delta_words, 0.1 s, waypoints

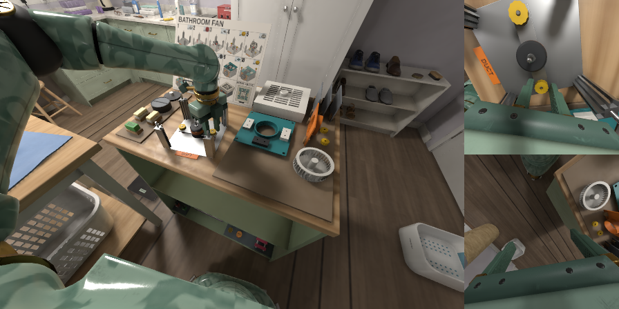R 423 147 132, 0 100 0, -72 0 70, 110. L -69 363 402, 0 100 0, 68 0 73, 32. Base. Head 14 51. Camera 1261, 0 78 63, 100 0 0

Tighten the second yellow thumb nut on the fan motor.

R right 0 L down 1 tipaway 0 B500500500
